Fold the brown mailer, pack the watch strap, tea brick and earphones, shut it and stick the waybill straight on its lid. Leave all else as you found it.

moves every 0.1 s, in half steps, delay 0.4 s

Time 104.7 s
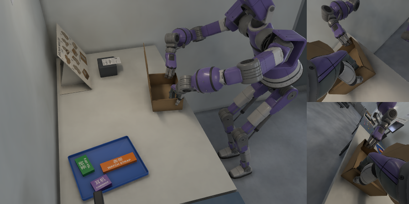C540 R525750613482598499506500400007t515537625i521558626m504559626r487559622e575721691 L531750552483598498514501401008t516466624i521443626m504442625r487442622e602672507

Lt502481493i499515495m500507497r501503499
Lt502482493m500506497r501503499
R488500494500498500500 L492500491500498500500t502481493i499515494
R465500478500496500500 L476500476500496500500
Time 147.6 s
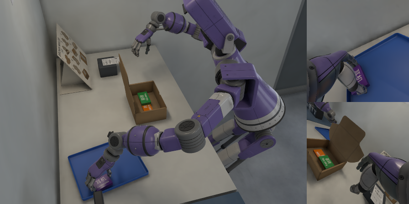C540 R484714619487598489425483436055t515512625i521582625m504582625r488582622e572700656 L442759433500600500583500555068t516496625i521413626m504413625r487413622e531685426

L508454502
L521424502
L539410517
L553418541r501504500
L567440565r500504500
L576464578
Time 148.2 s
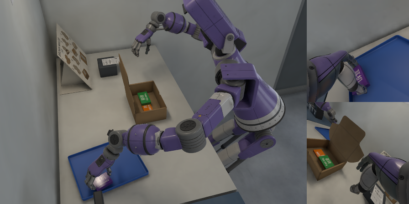C540 R484714619487598489425483436055t515512625i521582625m504582625r488582622e572700656 L443753433500600500583500555068t516496625i521413626m504413625r487415622e534682423

L579480582i499519499m500506500r500498500e521492488
L581486585502504499500e514490493
L580486588502508499500
L583488591501514497500t502473498m499506499r500501500
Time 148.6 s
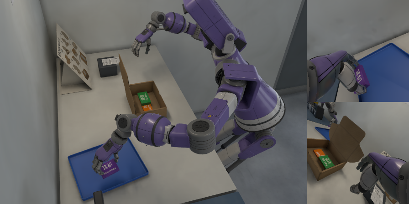C540 R484714619487598489425483436055t515512625i521582625m504582625r488582622e572700656 L452739441499600500583501555066t515495625i522412626m504415625r488419622e540679419

L579490589501516497500t503473498r500503500
L579492589501516497500
L575492587501516497500r500499500
L572490589501516497500e462486522
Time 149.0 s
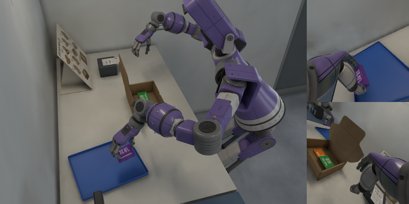C540 R484714619487598489425483436055t515512625i521582625m504582625r488582622e572701656 L469735457499600500585501553066t514495625i521412626m504415626r488418622e544677417

L562494593501516497500
L549500595501514497500
L527504567501510497500r500501500
L509502530
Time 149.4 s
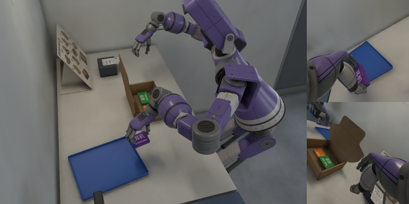C540 R484714619487598489425483436055t515512625i521582625m504582625r488582622e572701656 L485733475499600500590501544066t515495625i521412626m504415625r488420622e541677418

hold
hold
Lr500499500
L505498518497502499500
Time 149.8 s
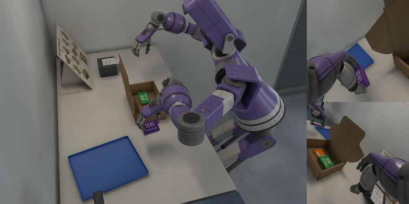C540 R484714619487598489425483436055t515512625i521582625m504582625r488582622e572701656 L495732492500600500594500535066t515495625i521412626m504415625r488419622e529675427

L513496550493504497500
L516494579489506498500e417484584
L514494590488506496500r500501500e414478608
L508494592488508496500e426460617
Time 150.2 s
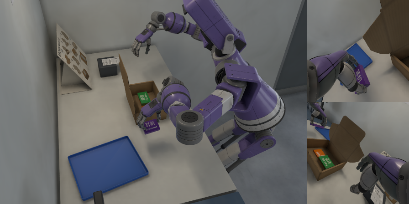C540 R484714619487598489425483436055t515512625i521582625m504582625r488582622e572701656 L495732493501600500594499535066t515495625i521412626m504415625r488419622e528675428

L500496588488508496500e440450617
L492502586488506496500e456442618
L484504586488506496500r500499500e468448615
L482504586488506496500e476470609
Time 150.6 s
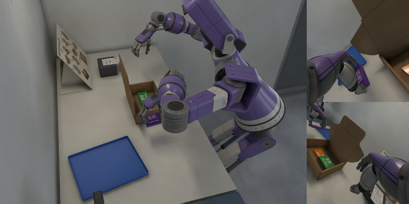C540 R484714619487599489425483436055t515512625i521582625m504582625r488582622e572701656 L498731505502600493595500531066t515495625i521412626m504415625r488418622e516673442

L483502587489506495500e486474610
L486506588493506497500e493478602
L483508587r500501500e497494594
L483522577
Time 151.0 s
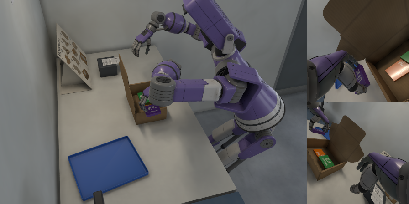C540 R484714619487599489425483436055t515512625i521582625m504582625r488582622e572701656 L496731525504598483596500526066t515495625i521412626m504415625r488419622e505661471

L485546559500500500500
L490568538
L495580521r500499500
L497572509
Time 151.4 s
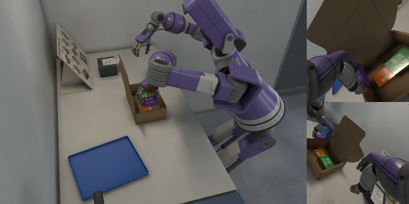C540 R484714619487598489425483436055t515512625i521582625m504582625r488582622e572701656 L493732541505597478597500524066t515495625i521412626m504415625r488418622e504659487

L499552503
L500530500
L500522500r500501500
L499518503
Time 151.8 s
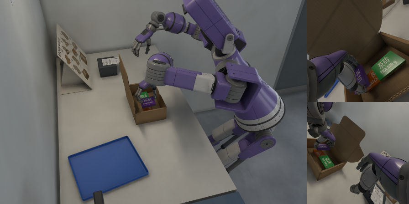C540 R484714619487598489425483436055t515512625i521582625m504582625r488582622e572701656 L491747550506597478597500524066t515495625i521412626m504415625r488419622e503671498

hold
hold
Lr500499500
hold
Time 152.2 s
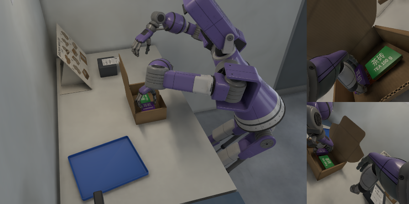C540 R484714619486598489425483436055t515512625i521582625m504582625r488582622e572701656 L491753550505597478597500524066t515495625i521412626m503415625r488419622e503674499

Lt501486500i500510500m500503500
Lt499500500i500501500m500501500r500501500
Lt500501500i500499500m500499500r500499500
Lt500501500i500498500m500498500
Lt500501500i500498500m500497500r500497500
Lt500502500i500498500m500496500r500497500
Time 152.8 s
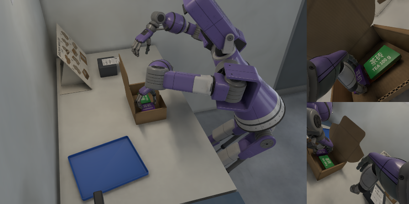C540 R484714619487598489425483436055t515512625i521582625m504582625r488582622e572701656 L491754551505597478597500524067t515495625i521411626m503415625r488418622e503674500

L500500500t500507500i500493500m500489500r500488500
Lt500506500i500495500r500486500
hold
Lm501498500
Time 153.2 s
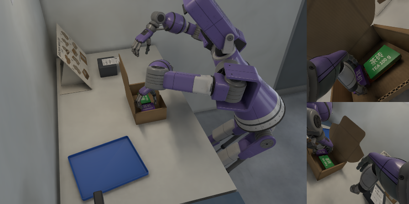C540 R484714619487598489425483436055t515512625i521582625m504582625r488582622e572701656 L491754551505597478597500524072t515498625i521409626m503413625r488417622e503674499

hold
Li500499500
L499490498
L498470497
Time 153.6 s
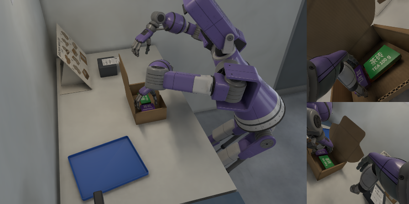C540 R484714619487598489425483436055t515512625i521582625m504582625r488582622e572701656 L491754551505597478597500524086t515504625i521403626m503403625r488403622e503674499

L498446497
L499426496503504501500
L500426493504512502500
L502444489507520503500
L503460486511528502500
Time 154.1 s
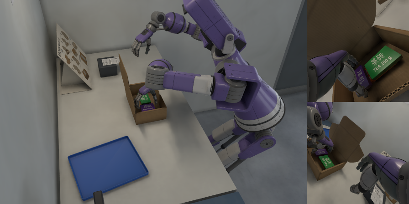C540 R484714619487598489425483436055t515512625i521582625m504582625r488582622e572701656 L491750550505597478597500523087t515504625i521402626m504403625r488402622e503671498

L505466482512532504500e505470433
L507470478512532504500e508474431
L510472476512532504500e511478424
L509476474512532504500e514486422
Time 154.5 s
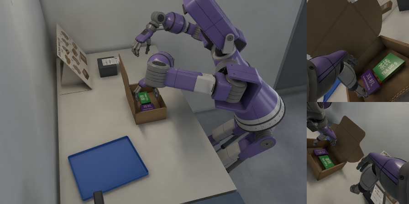C540 R484714619486598489425482436055t515512625i521582625m504582625r488582622e572701656 L491738549502598481599501516087t515504625i521402626m504403625r488402622e503665492

L509478472513532505500e519488419
L510480469513532505500e523494411
L512480468514532503500
L508484473511526502500
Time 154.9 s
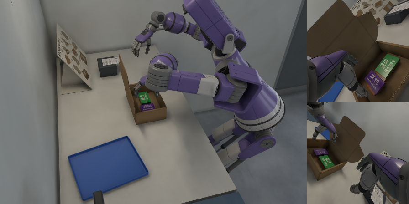C540 R484714619487598489425482436055t515512625i521582625m504582625r488582622e572701656 L492732545496599490600503493087t515504625i521402626m504403625r488402622e504660478

hold
L501498497
hold
hold
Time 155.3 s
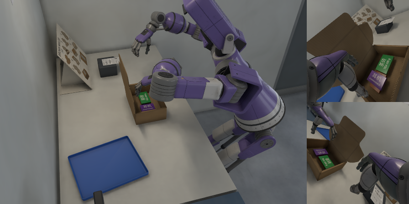C540 R484714619486598489425482436055t515512625i521582625m504582625r488582622e572701656 L494727539492600502595508469086t515504625i521402626m504403625r488402622e510659457

B500499501
B499495504
B498490508
B497484513
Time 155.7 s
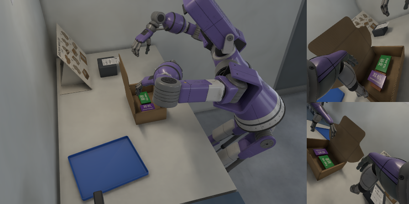C540 R484714619487598489425483436055t515512625i521582625m504582625r488582622e572701656 L494726538491600504594509466086t515504625i521402626m504403625r488402622e511659455

B496479517
B495475521
B494471524
B494467527
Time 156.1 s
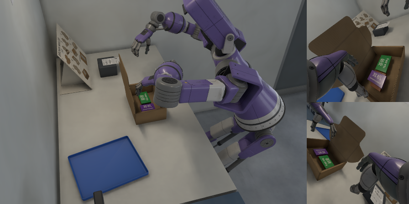C540 R483714619487598489426483435055t515512625i521582625m504582625r488582622e571701659 L495726539492600504594509468086t515504625i521402626m504403625r488402622e513659457

B494463529
B494462531
B493461532
B493461533
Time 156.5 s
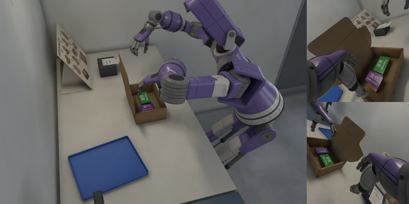C540 R481714622487598488430483431055t515512625i521582625m504582625r488582622e566701668 L497726542491600503596509474086t515504625i521402626m504403625r488402622e522659463

B493460533
B493462531
B493464530
B494468527
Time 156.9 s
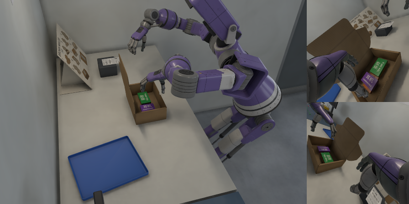C540 R477714627489598487437483425055t515512625i521582625m504582625r488582622e557701680 L501726549491600502598509482086t515504625i521402626m504403625r488402622e532659471

B495470524
B496474521
B496479517
B497484514
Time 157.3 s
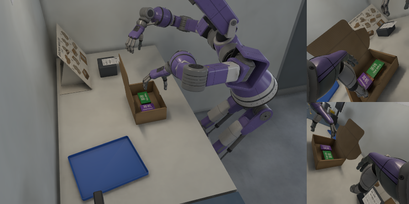C540 R473714631490598486443483419055t515512625i521582625m504582625r488582622e549701690 L503726555491600501599509491086t515504625i521402626m504403625r488402622e541659480

B498489509
B499494505
hold
hold
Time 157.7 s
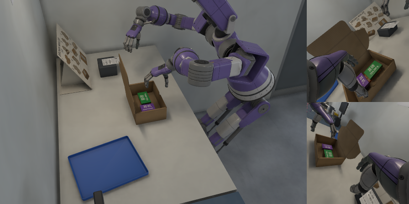C540 R470714633491598485448483416055t515512625i521582625m504582625r488582622e543701696 L505726559491600501600509497086t515504625i521402626m504403625r488402622e546659486

R508490477496484505500t500499500i500501500m500501500r500501500 L500490478501514504500m500501500r500501500
R515480455493470507500t500493500i500506500m500506500r500506500 L500480461500530510500t500496500i500504500m500505500r500505500
R517474444492462510500t500490500i500510500m500510500r500510500 L500476451501538512500
R514474446491462511500 L500478454501538512500t500496500i500504500
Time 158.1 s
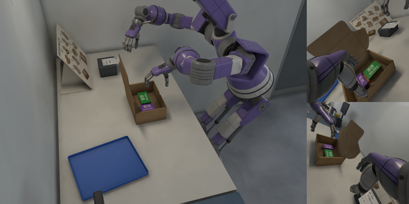C540 R470714633491598485449483416055t515512625i521582625m504582625r488582622e542701697 L505726560491600501600509498086t515504625i521402626m504403625r488402622e547659487

R516478453490462510500 L499478452502536513500t500497500e591508442
R517480454490462510500 L501478448501538512500t500483501i499509501m500506500
R516480453492462510500 L503476449501538512500t500497500i500501500m500502500
R509480450491462511500 L503476449501538512500t500486500i500508500m500505500
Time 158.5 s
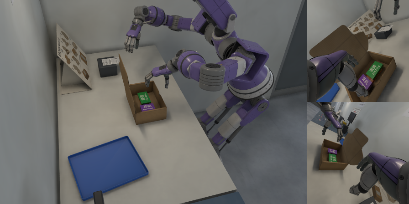C540 R472710625489597479468476408069t515505625i521589625m504589625r488590622e536704692 L505722552485599503596515478079t515501625i521406626m504407625r488407622e562661474

R500486454490462510500 L503476449501538512500t500508499i500496499m500497500e577528471
R491490460490462510500 L502476450501538512500e568538475
R480492465492462510500 L503478449501538512500
R475494471492462510500 L503480449501538512500
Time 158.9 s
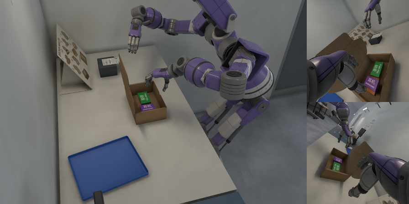C540 R476706614489595469497469405075t515502625i521592625m504592625r488592622e529708684 L505718543478597509585523454065t515491625i521411626m504411625r488407622e580662465

R471498476491462511500 L508478448501538512500
R471502479491464511500 L509478450501538512500
R470504482492464510500 L509478450501538512500
R467502481492462510500 L508480448501538512500
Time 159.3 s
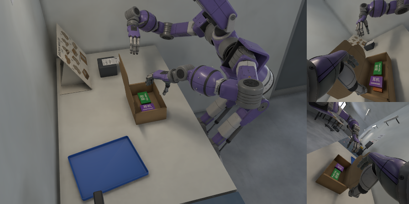C540 R473704606491591461524463410075t515502625i521592625m504592625r488592622e520708673 L505713532473595516568530433074t515497625i521408625m504408625r488407622e592669461

R466502480492462510500 L506482445501540512500
R462504477491464511500e462446441 L500484444501538512500
R458504475494474509500e466438444 L492486454501534512500
R451504475497482507500 L484488467500530510500
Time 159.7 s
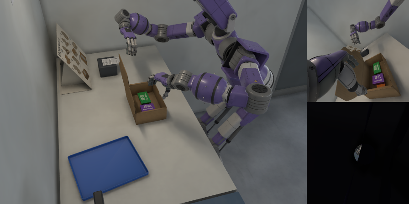C540 R467704602497588453550460423075t515502625i521592625m504592625r488592622e512704661 L507708522471593524546536419075t515498624i521408625m504408625r488407622e597673460

R454504476498488504500 L478490476500528510500
R471502483499494503500 L469494480500532510500
L459498487500534510500
L451500495500536510500
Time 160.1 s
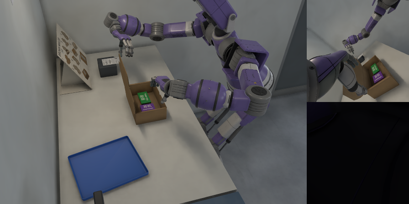C540 R460704597502585448568460438075t515502625i521592625m504592625r488592622e504692647 L506705512470590532521539410075t515498624i521408625m504408625r488407622e593674461

L447502498500538510500e404518533
L447504498499538513500e401528540
L444506497501534512500e398532549
L430506500500522507500
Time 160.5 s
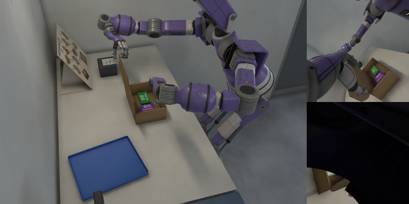C540 R455704594504585447571461442075t515502625i521592625m504592625r488592622e502686640 L499704509472587539497540408075t515498624i521408625m504408625r488407622e578674464

L418504501498512504500
L439502503
L472502502497500499500
hold
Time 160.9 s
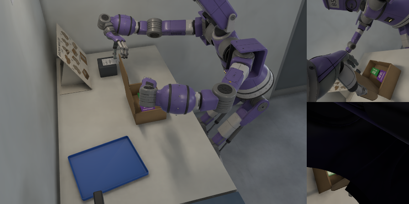C540 R455705594503585448571461441075t515502625i521592625m504592625r488592622e502686641 L488704508476585547471540413075t515498624i521408625m504408625r488407622e558679474

hold
hold
hold
R509510482 L497510517
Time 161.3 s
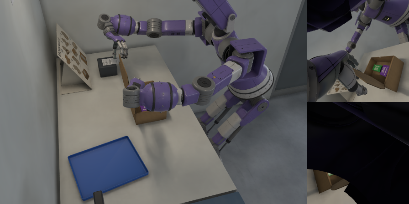C540 R454705594503585447571461441075t515502625i521592625m504592625r488592622e502686641 L478705509477585547468539414075t515498624i521408625m504408625r488407622e548678482

R517520461 L495522535e505524497
R520526452 L493530546
R515522458 L491526540
R511514473499506496500 L497516527502494496500
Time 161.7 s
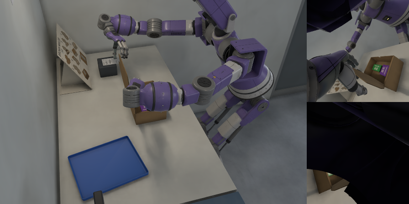C540 R455705594503585447571461441075t515502625i521592625m504592625r488592622e503687641 L478705509476585547468539413075t515498624i521408625m504408625r488407622e548679482

R508504490500514490500 L501504512506486491500e516522489
R506498501501520487500 L504496502508480490500e525520480
R507498503500520486500 L504496502506480488500
R509500503500522483500 L509496503509478484500
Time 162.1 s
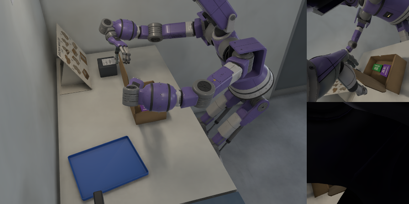C540 R458709586503585448571461441075t515502625i521592625m504592625r488592622e503694641 L477710517477585547468539413075t515498624i521408625m504408625r488407622e548683482

R514500503501526477500 L515498507511474480500e538522474
R517500500502528474500 L518500509511472478500
R520500498502528474500 L518500512511472478500
R520500494500526476500t503500500r499499500 L516500516510474479500r499501500
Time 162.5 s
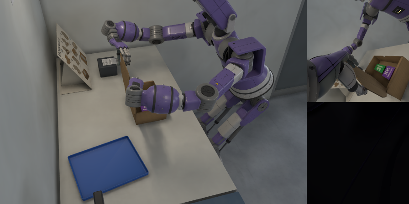C540 R460709585504585448559455432075t515502625i521592625m504592625r488592622e506700646 L478710519477585547483544412075t515498624i521408625m504408625r488407622e553686478

R517504493501526477500t505500500r498499500 L513500518511474480500t504499500
R516506489503524476500 L508504519511476480500
R517508486504524478500t506501500e518520526 L506506520511476480500t505499500
R516508484502522479500t506501500e517518525 L505508521509478482500t505499501
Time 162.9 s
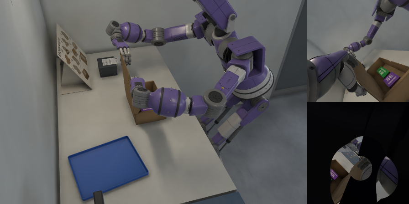C540 R463709585508585448537449422076t512501624i521592625m504592625r489593621e510707653 L481709521481585549508551415076t512499624i521408625m504408625r488407622e562689472

R516508484501520480500t506501500 L504506519509480484500t505499501
L502504513506488491500t505499501
Rt505501501 L502502506504496495500
L499502503
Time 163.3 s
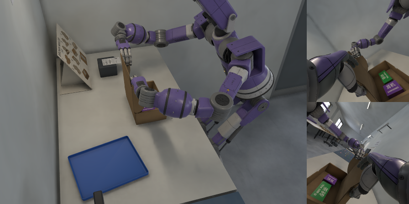C540 R467709582512584447515446417076t513501624i521592625m504592625r488592621e514712658 L483710525484584552529554421076t513499624i521408625m504408625r488408621e567690469

Lt504498500
hold
Rt503502500 Lr499499500
Rr499501501
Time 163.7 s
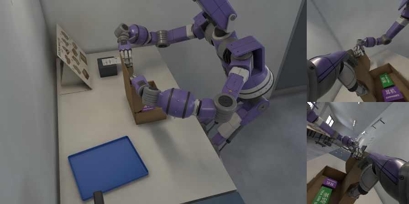C540 R469710581514583447506445416076t515501624i521592625m504592625r487592621e515713659 L484710527485583553537555425076t515499625i521408625m504408625r488408621e568690469

R502502499499502498500 L499500503500498500500
R503502501499504496500t502502500 L501500509502496499500
R506502498498508494500 L501502516505492497500t502499500
R509502489496512491500 L500504522508488494500
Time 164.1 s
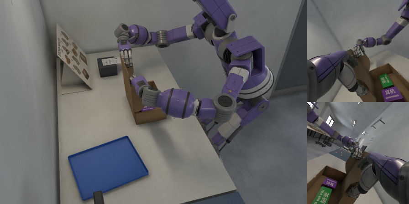C540 R469710581514583447506445417076t516501624i521592625m504592625r487592621e515713659 L484710527486583554537555425075t516498624i521408625m504408625r487408622e568691469

R513504481495512489500t502502501r500499500 L499506523510486493500
R514504475495510489500t501501501r500499499 L497506524510488493500
R512506475494508492500 L495504525511494495500t501499501r501500500
R509508474491504494500 L495504528510498500500
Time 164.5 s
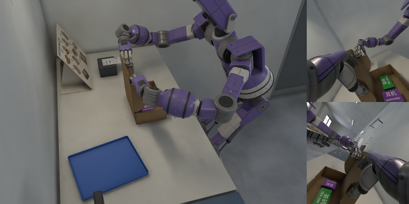C540 R469710580515582445500444417075t516502624i521592625m504592625r487593622e516715661 L484710529484582555542556428075t516498624i521408625m504408625r487407622e569691468

R507506475491500497500t501502500 L492506527509500503500t501498501
R506506474490496500500 L491506528509504506500
R502504479492496503500r501501500 L490502521506504505500t500499500i500502500m500501500r500502500
Rt500502500 Lt499494500i500505500m500502500r500506500
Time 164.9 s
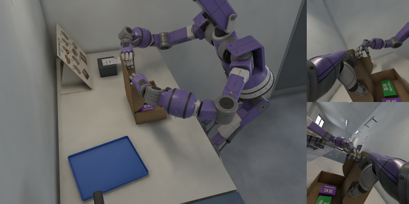C540 R472711576516579441493441419076t516501625i521592625m504592625r487592621e518717661 L483711534484579559547559434076t516499624i521408625m504408625r488407622e570692468

L498502504
Lt499493500i500504500m500503500r500505500
Lt500502499i500496500m500498500r500495500
Lm500498500
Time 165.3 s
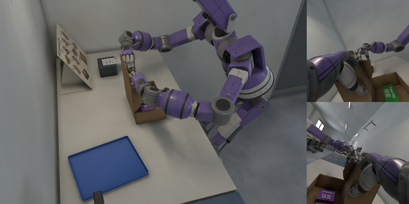C540 R473712571517576437495437423075t516502625i521592625m504592625r488593621e518720657 L482712539483576563544563436074t516499625i521410625m504409625r488410622e568696470

Rt499500500 Lt500504500
hold
hold
Lt500499500
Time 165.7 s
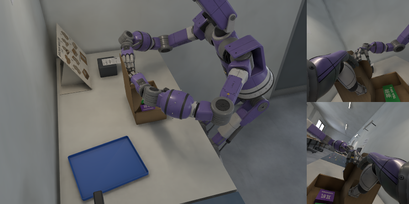C540 R473712571517576437495437423075t516502625i521592625m504592625r488593621e518720657 L482712539483576563544563436072t515497624i521411625m504410625r488411622e568696470

R499498506497496502500 L501498494501502504500t500498500
R496490529491486508500 L511488473502512513500e505522504
R491482550487480516500 L519480453502520520500t500497500e508528504
R487484551487480516500 L517486451502522520500e498528508
R486494539488482514500 L511494460503520518500e494526512
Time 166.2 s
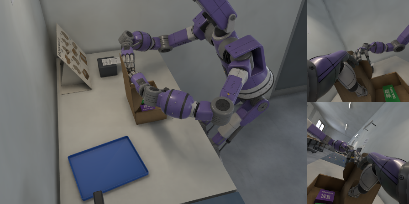C540 R473712571517576437495437423075t515502624i521592625m504592625r488593621e518720657 L482712539483576563544563436077t515501624i521408625m504408625r488407622e568696470

R486500532489482512500 L505500465504518517500t499498500e489526515
R482502537488484511500 L503500459504514517500e488520514
R466504563486490505500 L504502429509508513500e490524514
R452502578486500497500 L503504410515502504500t500501500e495522513
